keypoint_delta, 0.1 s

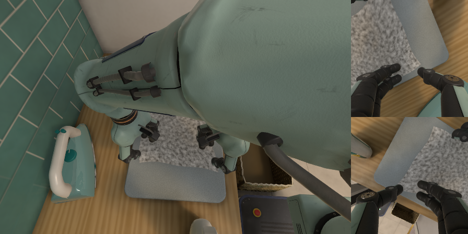R 83 504 176, -18 98 -1, -37 -6 93, 33, tips 0 -27 175, 15 29 177, -15 29 177. L -128 506 205, 0 100 0, -48 0 -88, 40, tips 0 31 176, 15 -31 178, -15 -31 178. Camera 604, -4 86 51, 100 5 0

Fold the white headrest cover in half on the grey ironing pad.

R500502500502501493497500507t500494502i500502501m500502501 L501502500497501496501501504t500501500i500501500m500501500
